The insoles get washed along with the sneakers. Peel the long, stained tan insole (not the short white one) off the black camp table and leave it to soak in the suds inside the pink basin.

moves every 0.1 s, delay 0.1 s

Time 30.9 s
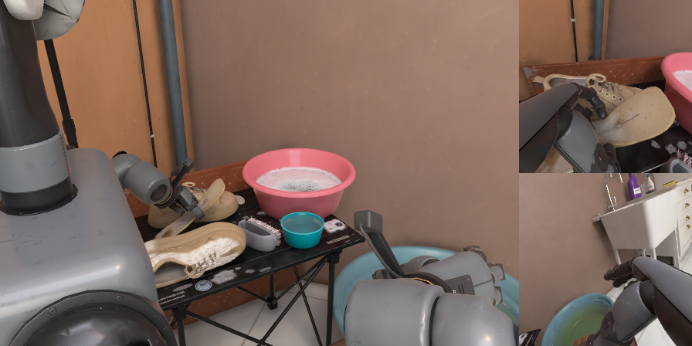C524 R549589374498553585599491508096t517487622i529606623m506607625r482607621e506614258 L456643515560576524545492411021t517480608i526428609m506456572r487460564e373616421

L505486500503498491500
L505485501504497490500e505509489
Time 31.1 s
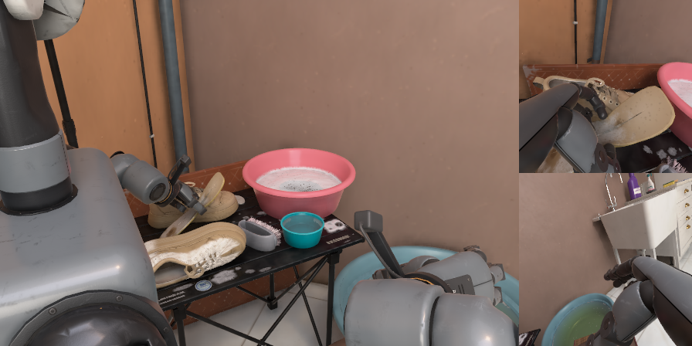C524 R549589374498553585599491508096t517487622i529606623m506607625r482607621e506614258 L458639515566570527546491412022t517480608i526428609m506456573r487460565e373617419

L505486501504497490500e507510489
L505487500504498491500
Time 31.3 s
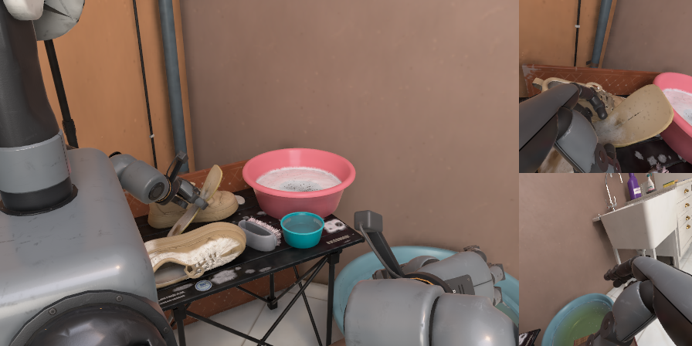C524 R549589374498553585599491508096t517487622i529606623m506607625r482607621e506614258 L459636516569566530548490413022t517480608i526428609m506456573r487460565e374619417

L505487500504498491500
L504486501503497491500
